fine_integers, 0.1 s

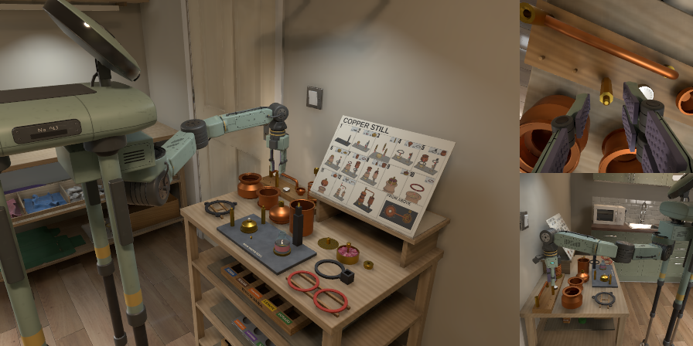R 862 161 115, 0 0 -100, 37 -93 0, 34. Base. Camera -121 -1011 715, 56 74 -38, 80 -61 0
86166,16118,11515,30845,5950,-14,3433,0,0,0

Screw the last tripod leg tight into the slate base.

86174,16125,8948,30849,5940,-20,3431,6,-4,0
